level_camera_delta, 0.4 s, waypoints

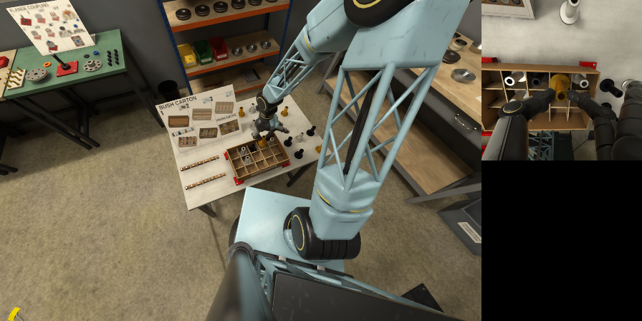R 131 753 502, 5 100 2, 93 -6 37, 18, tips 0 -23 175, 30 120 162, 0 19 177, -30 126 156. Base. Head 13 65. Camera 887, 0 91 42, 100 0 0

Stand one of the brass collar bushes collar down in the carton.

R501508498500500500485t500513495i500500500m500481493r500500500 B500500500
